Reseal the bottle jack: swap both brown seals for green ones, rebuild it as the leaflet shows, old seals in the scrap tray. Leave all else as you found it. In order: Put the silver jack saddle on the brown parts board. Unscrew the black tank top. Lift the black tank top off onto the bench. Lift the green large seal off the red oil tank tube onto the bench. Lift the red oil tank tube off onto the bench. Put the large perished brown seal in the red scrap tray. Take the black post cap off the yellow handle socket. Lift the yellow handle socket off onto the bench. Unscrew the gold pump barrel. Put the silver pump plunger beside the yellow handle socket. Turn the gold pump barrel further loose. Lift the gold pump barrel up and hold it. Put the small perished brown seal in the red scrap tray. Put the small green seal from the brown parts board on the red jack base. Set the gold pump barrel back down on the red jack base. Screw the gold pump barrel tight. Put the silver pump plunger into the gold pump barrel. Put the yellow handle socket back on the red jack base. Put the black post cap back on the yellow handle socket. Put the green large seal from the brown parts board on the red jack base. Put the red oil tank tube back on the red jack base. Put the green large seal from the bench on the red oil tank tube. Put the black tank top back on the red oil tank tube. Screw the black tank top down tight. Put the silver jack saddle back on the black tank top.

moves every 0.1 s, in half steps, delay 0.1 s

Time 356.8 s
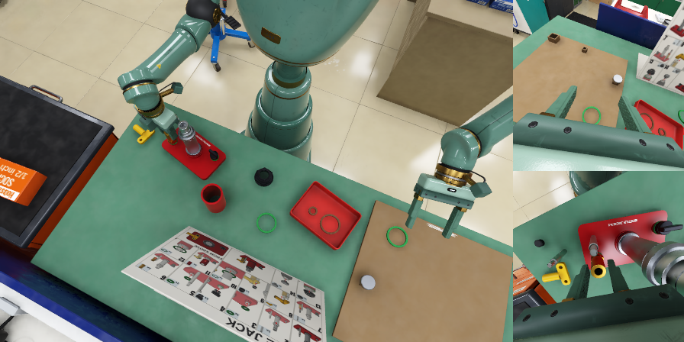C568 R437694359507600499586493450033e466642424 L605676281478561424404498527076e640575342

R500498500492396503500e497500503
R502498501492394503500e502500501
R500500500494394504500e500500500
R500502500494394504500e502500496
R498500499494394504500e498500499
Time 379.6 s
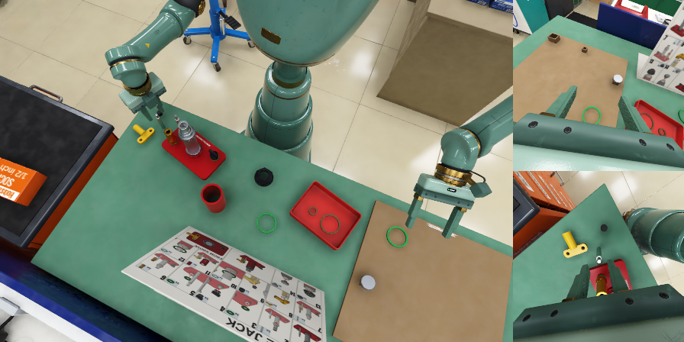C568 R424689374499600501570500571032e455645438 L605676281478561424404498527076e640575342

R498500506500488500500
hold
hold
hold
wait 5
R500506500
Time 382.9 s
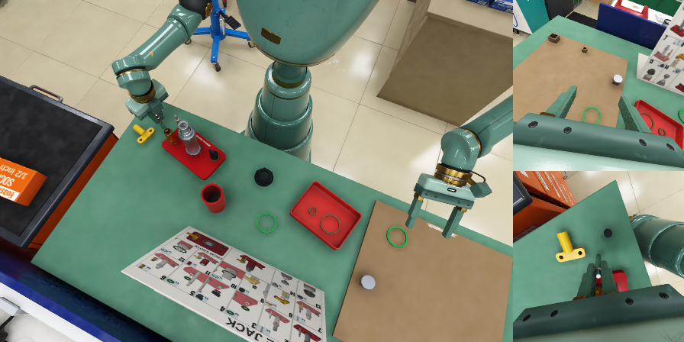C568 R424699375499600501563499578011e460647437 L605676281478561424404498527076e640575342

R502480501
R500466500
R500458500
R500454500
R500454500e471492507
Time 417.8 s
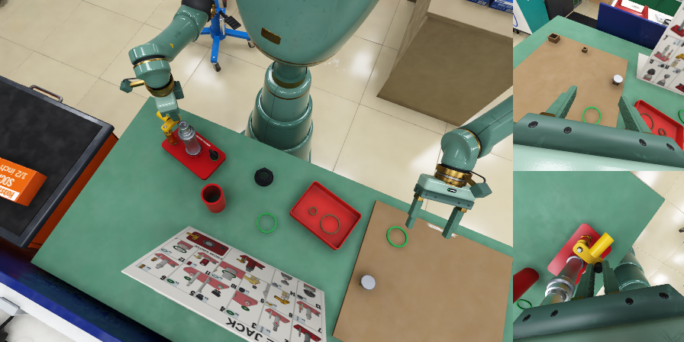C568 R442682366499600500471500596015e462646434 L605676281478562424404498527076e640575342

R499496502500500500510
hold
hold
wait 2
R499490502
R499480502
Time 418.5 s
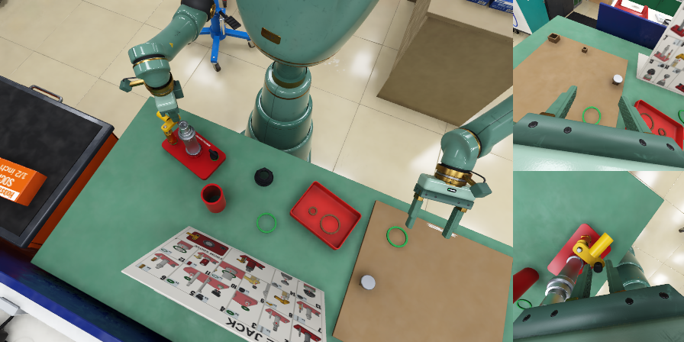C568 R442681366499600500471500596025e462646434 L605676281478561424404498527076e640575342

R497468501
R494460504
R481460520
R472464536500500500540
R468468545500500500540
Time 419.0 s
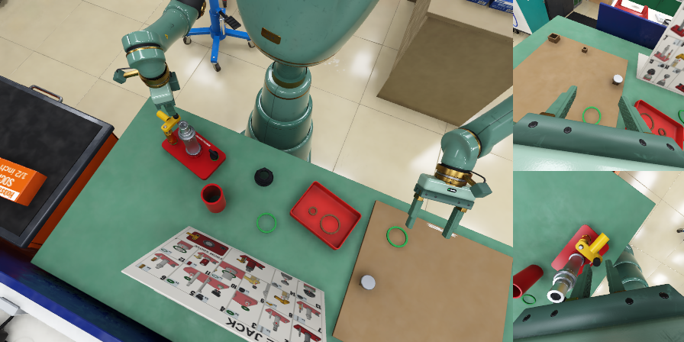C568 R440673368498600499471500596025e454644435 L605676281478561424404498527076e640575342

R466468544500500500540
R464468544503500499540
R461470542503500499527
R456474542
R453480545
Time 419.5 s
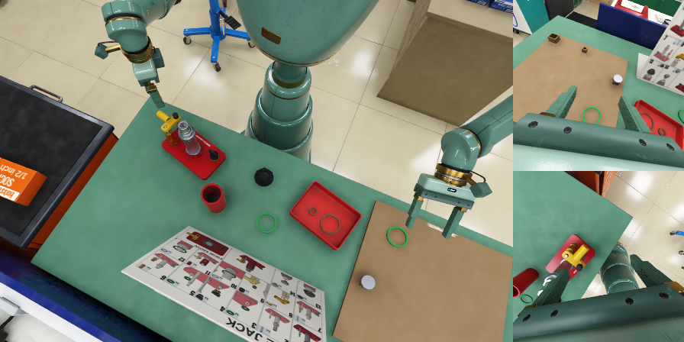C568 R431665379498600500471500596110e439639446 L605676281478561424404498527076e640575342

R451484549
R452486552
R453486550
R453486545
R460488538
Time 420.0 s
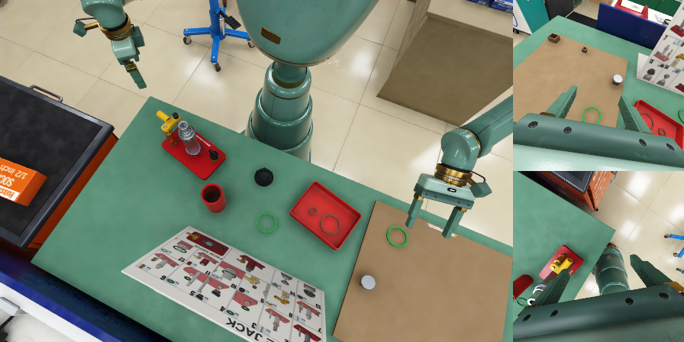C568 R419661392499600500471500596110e431636457 L605676281478561424404498527076e640575342

R471490529
R484496517
hold
R500500500
hold
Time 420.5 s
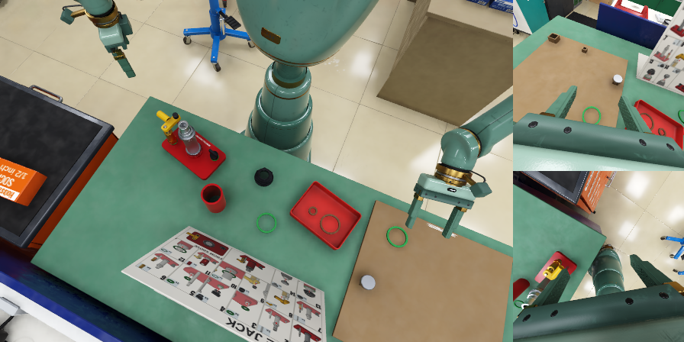C568 R412659398499600500471500596110e429634462 L605676281478561424404498527076e640575342

R500500500 L499500502
R498512499e500510500 L499508502e497508497
R498526499e500526500 L500524500e496522494
R500542500e500542500 L500540500e496536494
R500552500e504550500 L500550500e496548494
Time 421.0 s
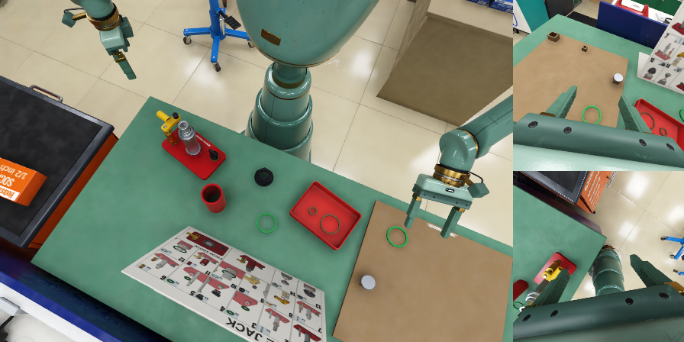C568 R412662398499600500471500596110e429636462 L605678281478562424404499527076e640577341

R500554500e504552500 L500552500e496550494
R500550500e503548499 L500550500e496548494
R499542502e497544501 L500544500e496540494
R499540502e495542502 L500540500e496538494
R500540500e493542501 L500538500e496536494
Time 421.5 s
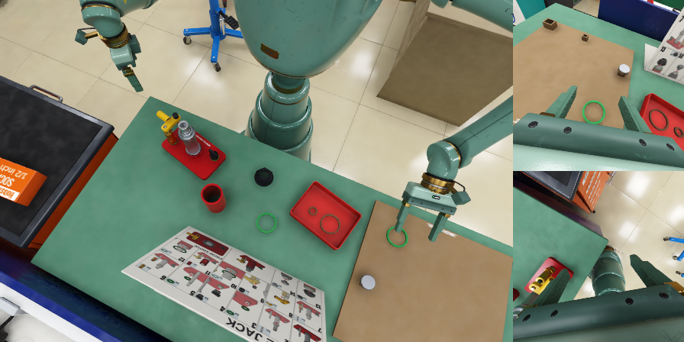C568 R412675398499600500471499596110e430649462 L605691281478562424404498527076e639589340

R500534500e488538502 L500534500e496532494
R500518500e487524501 L500520500e497518497
hold
hold
hold
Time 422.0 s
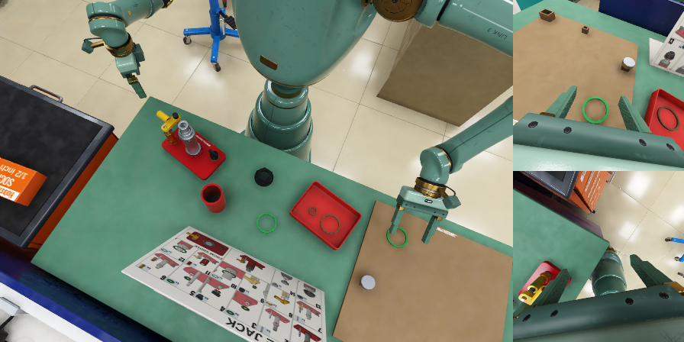C568 R412681398498600500471499596110e427656462 L604698281478561424404498527076e638595339

hold
hold
hold
hold
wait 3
L499506502500500500496
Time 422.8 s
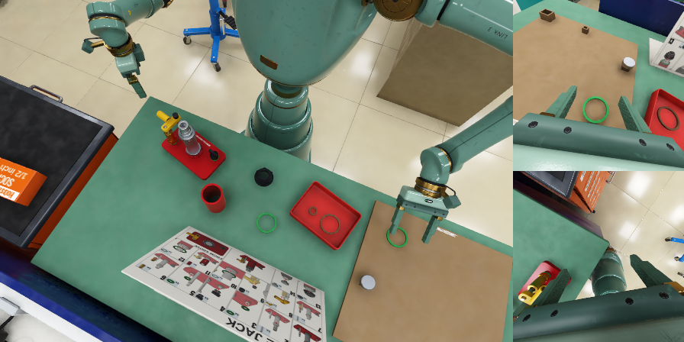C568 R412681398499600500471500596110e428656462 L605698281478561424404498527076e638595339

L498512504
L498520504
L498526504
L499530502
L499528502
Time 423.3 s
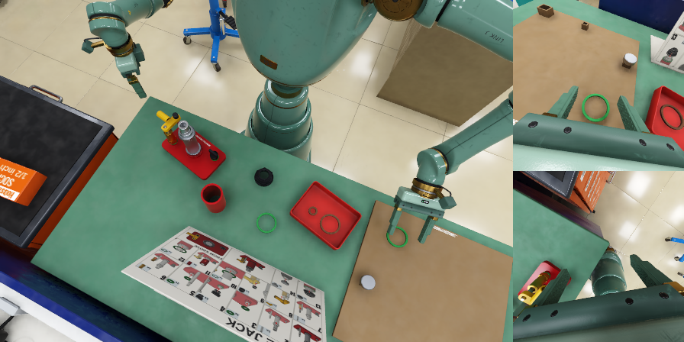C568 R412681398499600500471500596110e428656462 L604702282478561424404498527072e638599339

L497528503
L496530505
L498524504
L499516502
hold
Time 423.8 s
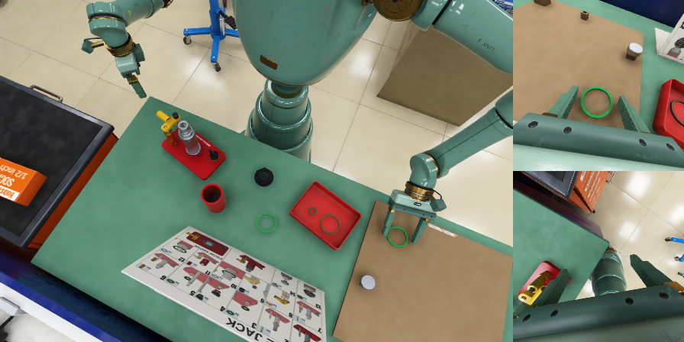C568 R412681398499600500471500596110e428656462 L604710282478561424404498527072e637607339

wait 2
R500500500
hold
L500502500
L501504498
hold
L501506498
L499506497
hold
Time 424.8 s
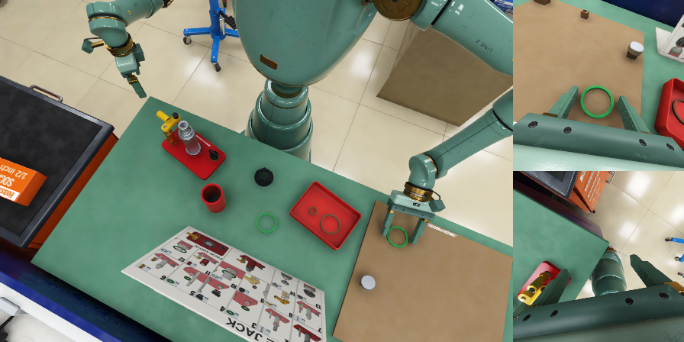C568 R412682398499600500471500596110e428656462 L604710282477561424404498527072e637608339

hold
L502506501
L502506501503500499493
hold
hold
L500506500500500500493
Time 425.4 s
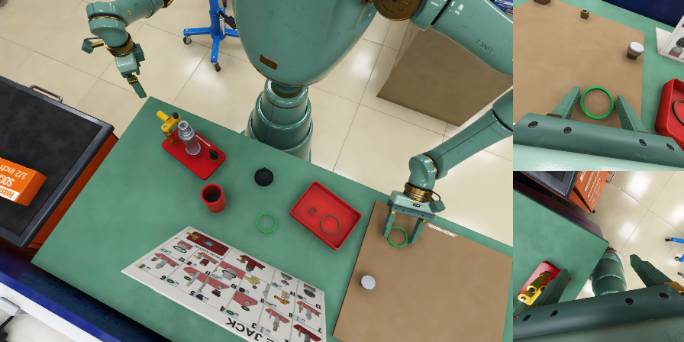C568 R412682398499600500471500596110e428656462 L603710282478561424404498527065e637608339

hold
L500506500501500498493
L500506500503500499500
L500506500503500499493
L500506500503500499504
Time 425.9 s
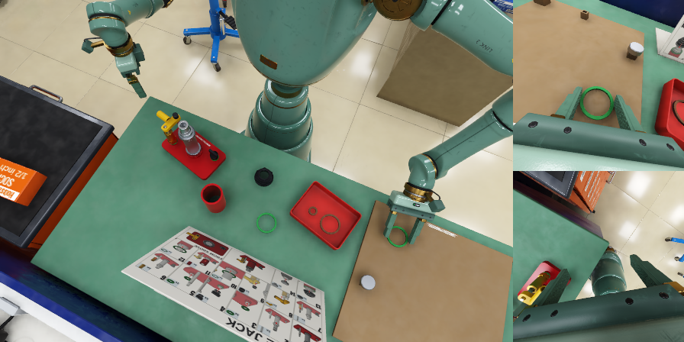C568 R412682398499600500471500596110e428656462 L603710282477561424404498527059e637608339

hold
L500506500500500500500
hold
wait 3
L500498500
L498490499
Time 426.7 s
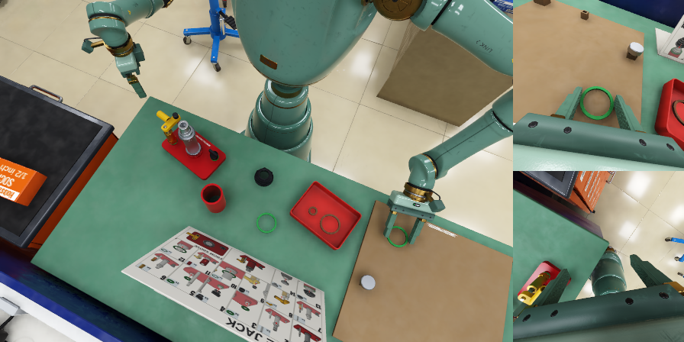C568 R412682398499600500471500596110e428656462 L603710282477561424404498527059e637608339

L496480498
L497472497
L496466498
L497466497
L496472498
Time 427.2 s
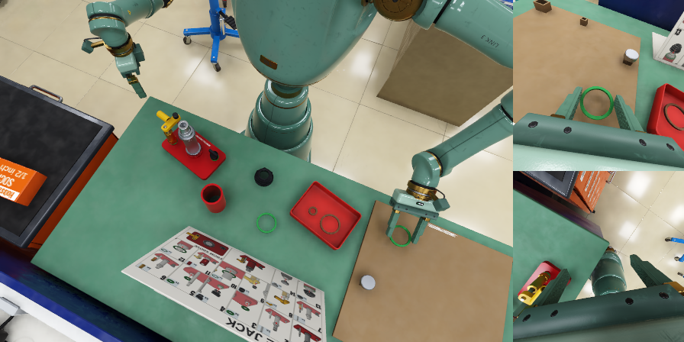C568 R412682398498600500471499596110e428656462 L603704281478561424404498527059e638603339

L497480501
L499490502
L500496500
hold
hold
L486494503500502500500
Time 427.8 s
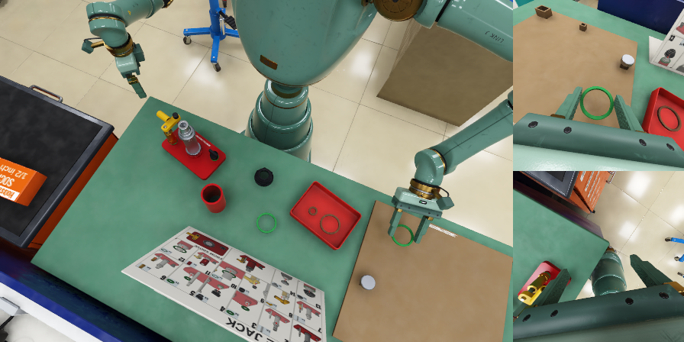C568 R412682398499600500471499596110e428656462 L602701281478561424404498527059e638599339

L469484507
L452474510500504500500
L440468514500506500500
L433466515500508500500
L431468515500508500500
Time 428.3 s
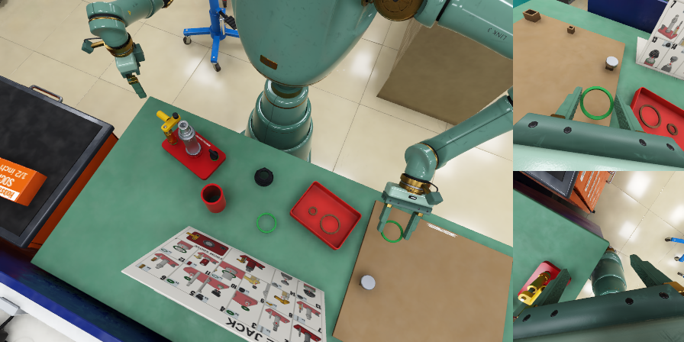C568 R412682398499600500471499596110e428656462 L592695284475561425405499530059e638597338

L429466514500506500500
L428466516500506500500
L430464516500506500500
L428464516499506502500
L423468524499506502500
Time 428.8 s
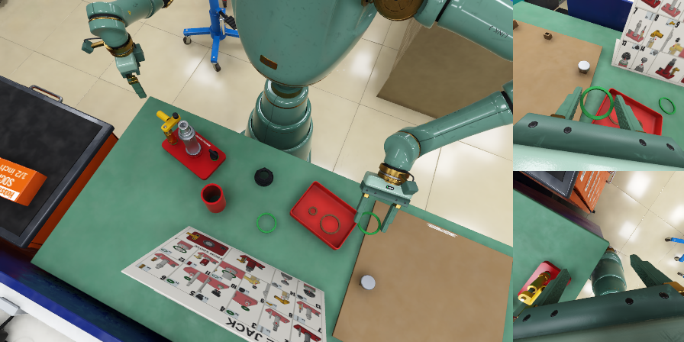C568 R412682398499600500471499596110e428656462 L574686287471561426407499536059e637598338

L417474537500508500500
L417478543500508500500
L419480544500506500500
L419478542499506502500
L419478542500506500500
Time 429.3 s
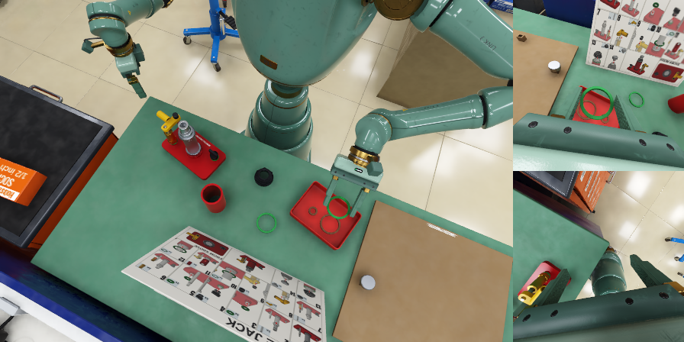C568 R412682398499600500471499596110e428656462 L552680297467561428409499541059e635610336

L418476541500506500500
L416476541499506502500
L417478543499506502500
L417478543500506500500
L419478544500506500500
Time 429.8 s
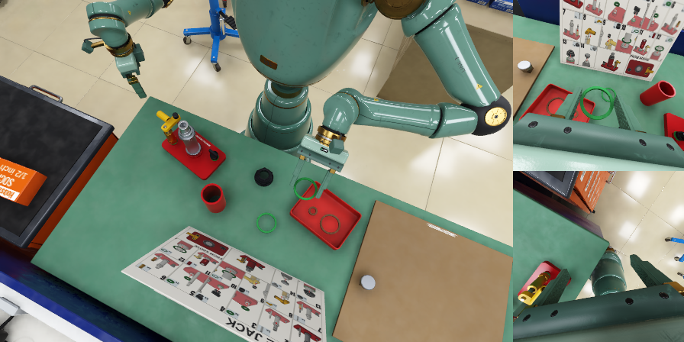C568 R412682398498600500471499596110e428656462 L531674308463561430411499546059e623631334

L419478544502506501500
L417478543500506500500
L415476542500506500500
L417476543499506502500
L421478545499506502500e400542512
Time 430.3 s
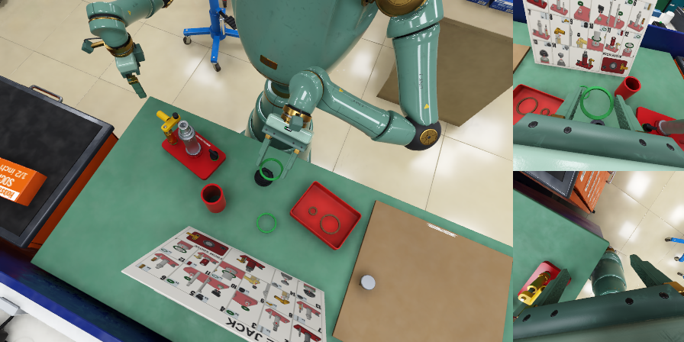C568 R412682398498600500471499596110e428656462 L509668319459562433414499551059e599651335

L426486543
L427494539500504500500
L428498537
L430498538
L431500541
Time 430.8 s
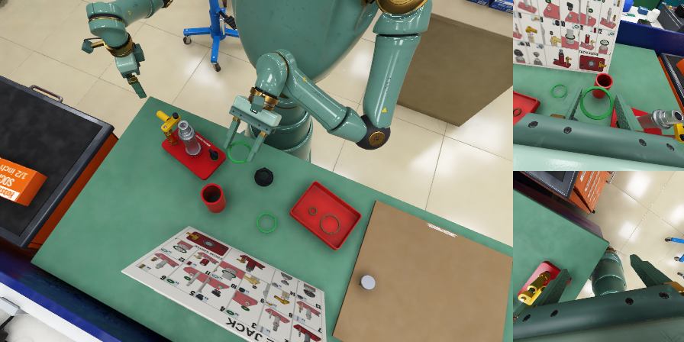C568 R412682398498600500471499596110e427656462 L490666329457561434415499553059e575660340

L428500542499502502500
L428500543
L428500542502504501500
L430498542
L432498543
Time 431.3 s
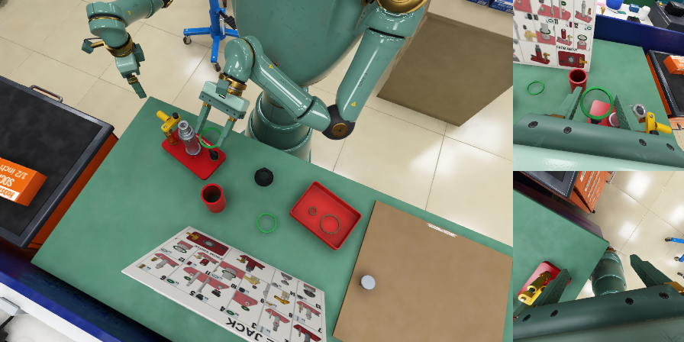C568 R412682398498600500471499596110e427656462 L471666340456562434416498554059e555662348

L432500543499502502500
L435500540
L446500531500502500500
L460500522
L479500513
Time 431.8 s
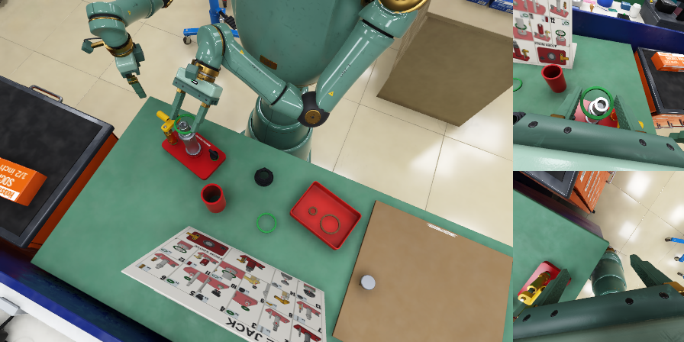C568 R412682398498600500471499596110e427656462 L455666350456561435417499555059e539659356

hold
hold
hold
hold
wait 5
L501506498
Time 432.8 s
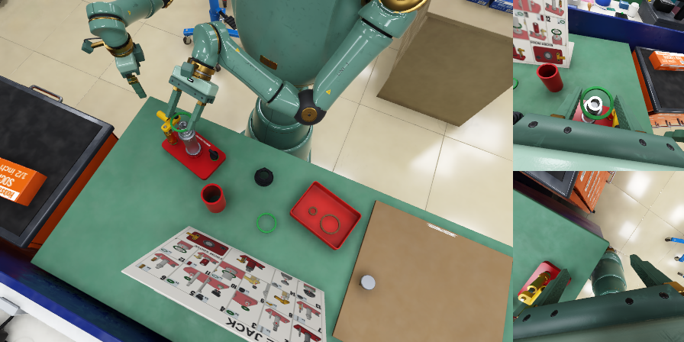C568 R412682398499600500471500596110e427656462 L453666351455561435417498555059e536658357

L503514499
L503520499e507498488
L502524501
L503526499
L502526501
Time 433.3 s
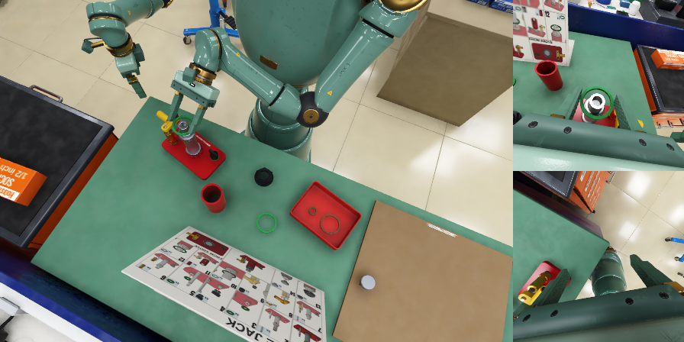C568 R412682398499600500471500596110e427656462 L453671351455561435417498555059e538658355

L502524501
L501524498
L501522498
L503516499
L502508501
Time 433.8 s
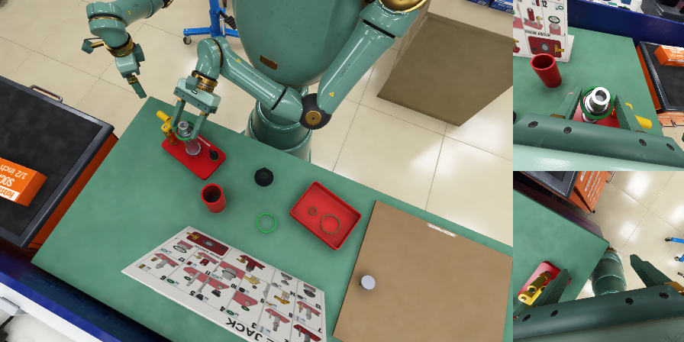C568 R412682398499600500471500596110e427656462 L454677350455561435417498555059e539658354

hold
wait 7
L500500500
L500502500
L500504500
L499504502
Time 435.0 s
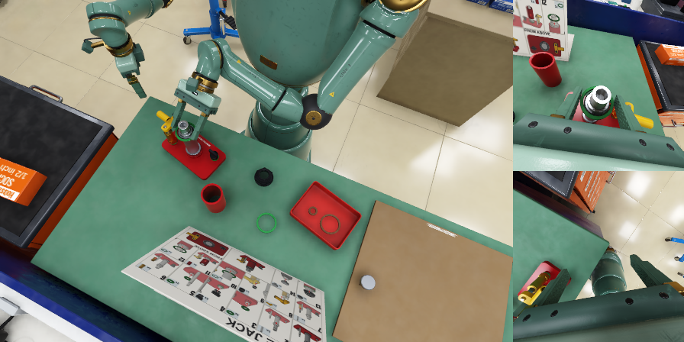C568 R412682398499600500471500596110e427656462 L454678350455561435417498555059e540658354

L499504502
L500506500
L502506501
L502508501
L500506500
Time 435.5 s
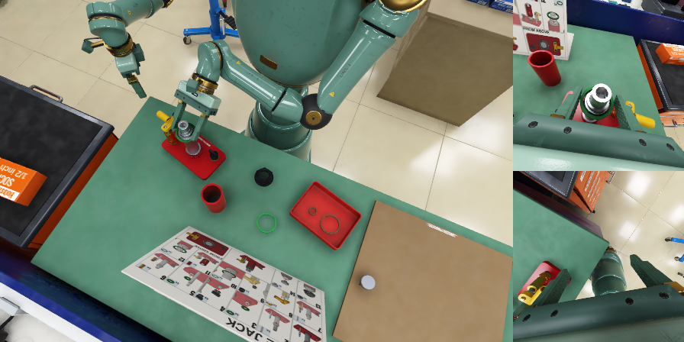C568 R412682398499600500471500596110e427656462 L453679350455561435417498555059e540658354

L501504498
L503504499
hold
L500502500
hold
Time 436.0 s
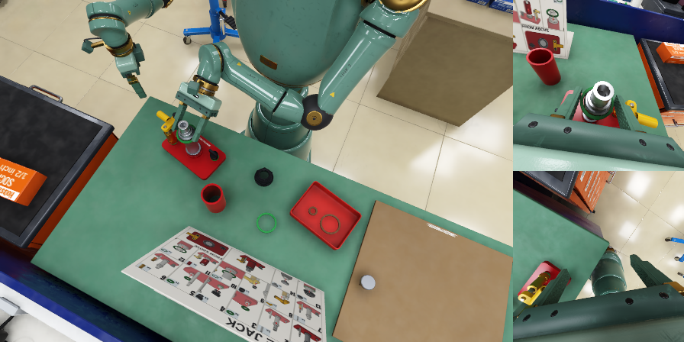C568 R412682398499600500471500596110e427656462 L454681350455561435417498556059e540659354

hold
hold
L502502501
L502506501
L500514500
L500520500
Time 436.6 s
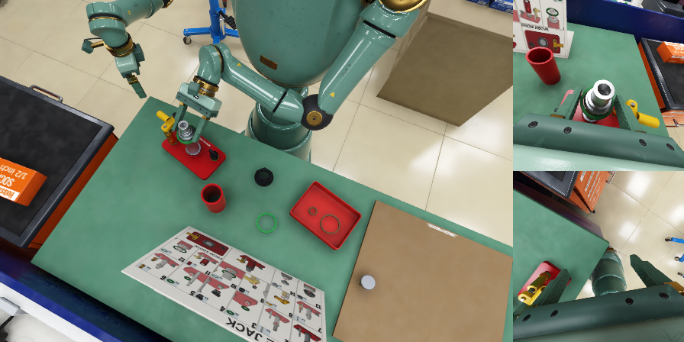C568 R412682398499600500471500596110e427656462 L454682350455561435417498555059e541659354

L499522502
L499524502
L499526502
L500528500
L500528500
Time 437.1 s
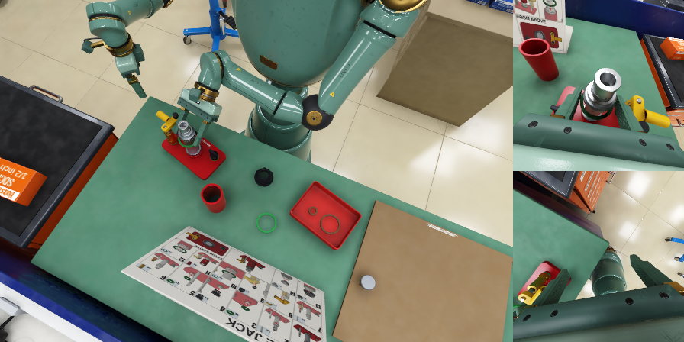C568 R412682398499600500471500596110e427656462 L453689351455561435417498555059e541659354

L500524500
L503524499
L502526501
L503528499
L501526498
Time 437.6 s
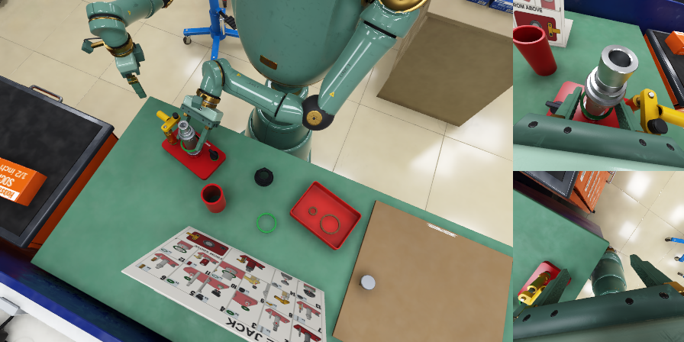C568 R412682398499600500471499596110e427656462 L453696350455561435417498555059e541659354

L503526499
L500524500
L500520500
L500514500
hold
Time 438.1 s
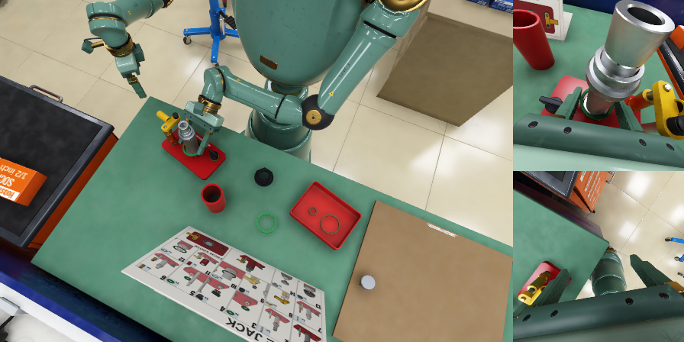C568 R412682398499600500471500596110e427656462 L453702350455561435417498555059e542660354

L502502501
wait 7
L499500502
hold
L500502504
L500504504
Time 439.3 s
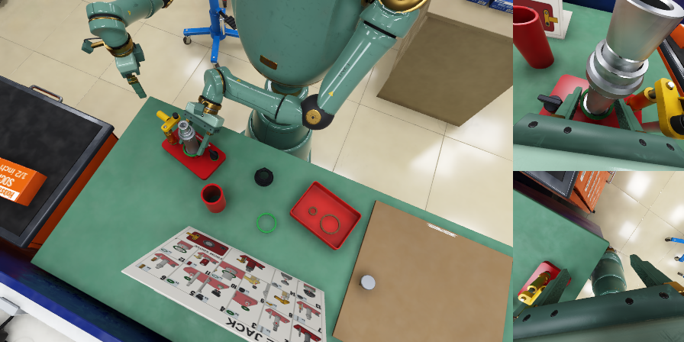C568 R412682398499600500471500596110e427656462 L453703350455561435417498555059e542660354

L499504502
L499504502
L500506500
L502508501
L502510501
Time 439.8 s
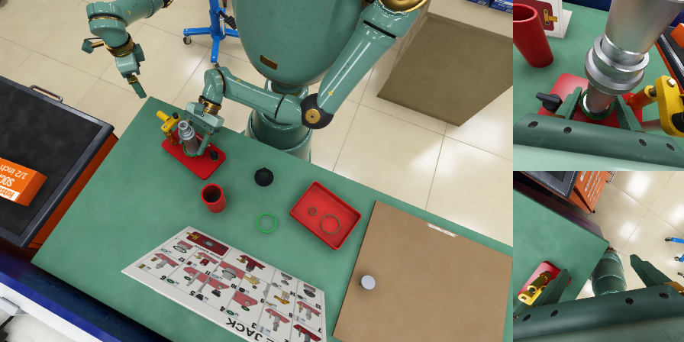C568 R412682398498600500471500596110e427656462 L453704351455561434417499555059e541660355

L502514501
hold
L501514503
hold
hold
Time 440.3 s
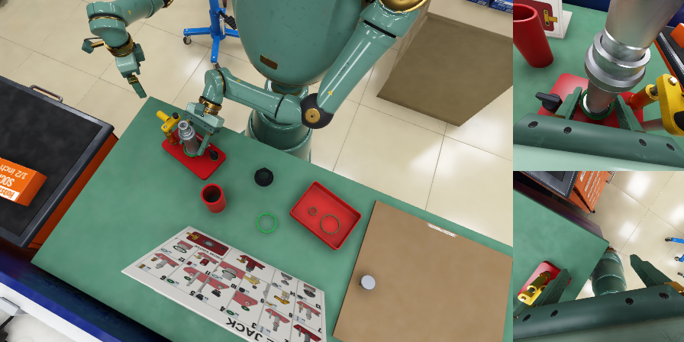C568 R412682398499600500471500596110e428656462 L453704350455560434417499555059e541660355

L501512503
hold
hold
hold
L502510501
hold
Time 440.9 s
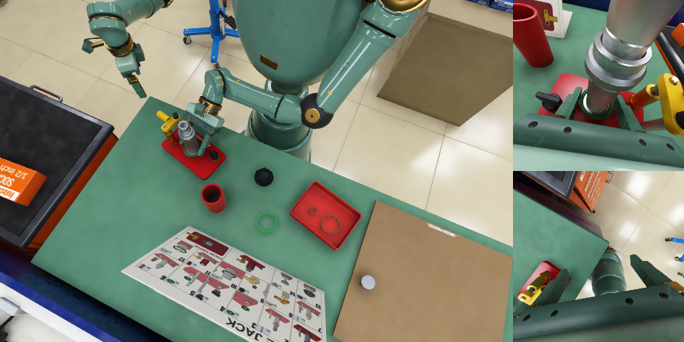C568 R412682398499600500471500596110e427656462 L453705350456561434417499555059e541660355

L500498500
hold
L500496500
hold
L500502500
hold
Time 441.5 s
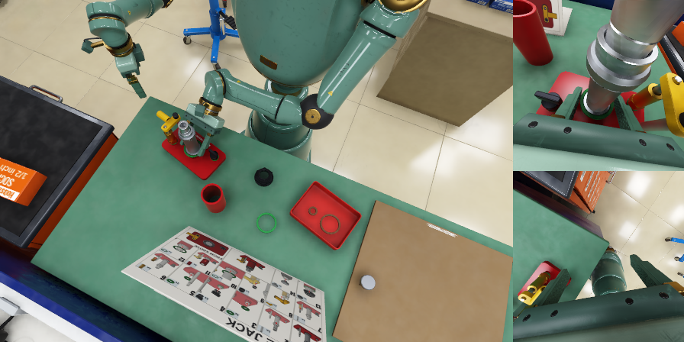C568 R412682398499600500471500596110e427656462 L453705350455561435417498555059e541660355

L500504500
hold
L499502502
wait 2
L502502501
L502504501
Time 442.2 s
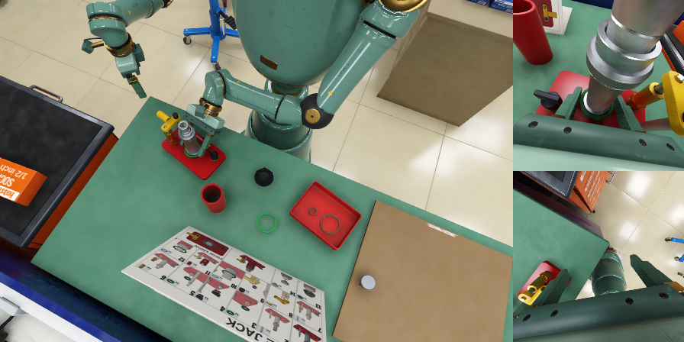C568 R412682398499600500471499596110e427656462 L453706351456561435417499555059e541660355

L500506500
L500506500
L500506500
L500508500
L500510500
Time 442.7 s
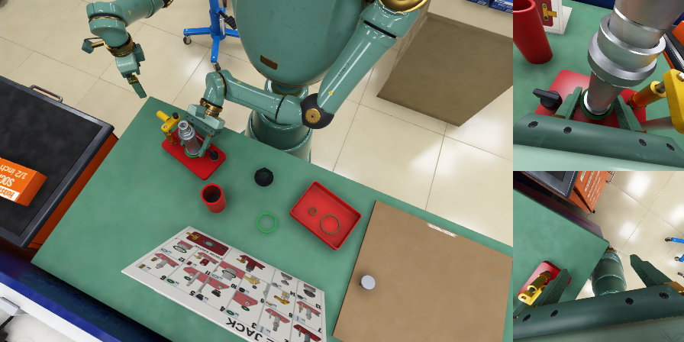C568 R412681398498600500471500596110e427656462 L453706351455561435417498556059e542660355

hold
L501512498
hold
hold
hold
